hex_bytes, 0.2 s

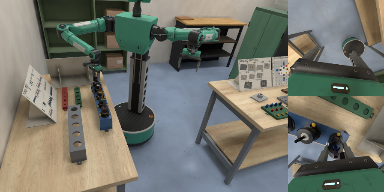R -325 797 1399, 0 100 0, -77 0 64, 49. L 343 536 1176, 0 100 0, -93 0 36, 110. Base. Camera 960, 5 56 83, 100 -9 0

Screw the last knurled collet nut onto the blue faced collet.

80580182C800800800A47800800800800800800000800800800
